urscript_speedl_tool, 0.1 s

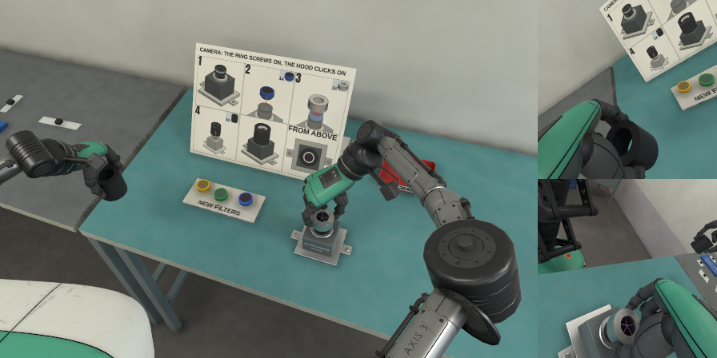R 71 733 498, 0 100 0, -97 0 -25, 27, tips 14 18 124, 16 75 125, 7 45 63, -10 43 56, -22 42 51. L -393 664 568, 0 100 0, -18 0 -98, 49, tips 15 -14 124, 23 -79 126, 6 -77 126, -10 -43 56, -22 -42 51. Camera 1636, -5 77 64, 100 6 0

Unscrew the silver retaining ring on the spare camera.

speedl(in_tool([0.000, 0.000, 0.000, 0.00, 0.00, 0.00]), a=5) # right
rq_move(172) # right
set_thumb([-0.001, -0.044, 0.002]) # right
set_index([-0.002, 0.048, 0.003]) # right
set_middle([0.000, 0.000, 0.000]) # right
set_ring([0.000, 0.000, 0.000]) # right
set_little([0.000, 0.000, 0.000]) # right
speedl(in_tool([0.000, 0.000, 0.000, 0.00, 0.00, 0.00]), a=5) # left
rq_move(164) # left
set_thumb([0.000, 0.000, 0.000]) # left
set_index([0.000, 0.000, 0.000]) # left
set_middle([0.000, 0.000, 0.000]) # left
set_ring([0.000, 0.000, 0.000]) # left
set_little([0.000, 0.000, 0.000]) # left
